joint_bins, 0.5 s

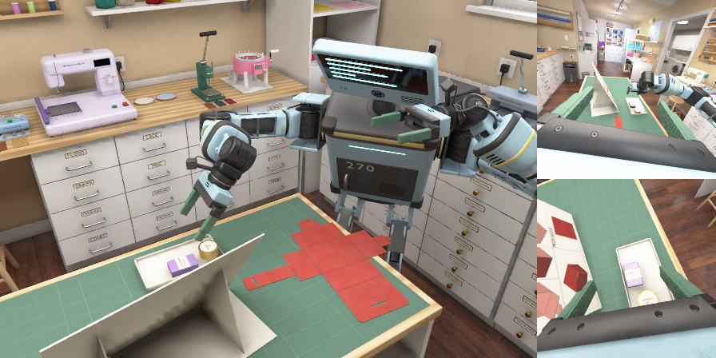R joints 133 47 -87 90 -122 96 81, 655 -383 149, 46 -43 -78, -69 -72 -1, 110. L joints 123 43 -47 130 66 -54 -140, 457 44 383, 59 -80 -8, -80 -59 -8, 110. Torso joints 330. Base. Camera 1406 101 798, -80 -30 -51, -35 94 -1

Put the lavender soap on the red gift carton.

113 135 125 139 120 119 139 174 128 128 128 128 128 128 128 255 128 128 128 128
